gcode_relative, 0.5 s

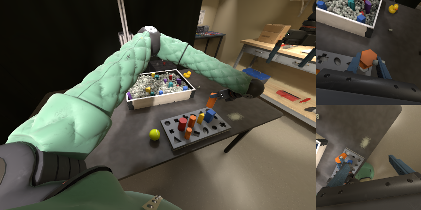R 835 -305 399, 0 0 -100, 0 -100 0, 110. L 779 -81 174, 51 50 -70, 70 -71 1, 41. Base. Head 24 42. Camera 141 30 588, 67 31 -68, 41 -91 -1

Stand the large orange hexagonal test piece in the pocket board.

T1 G91 G1 X-0.3 Y0.3 Z0.3
T2 G91 G1 X-1.1 Y-9.4 Z-29.7 A0.0 B0.0 C0.0 S17.7
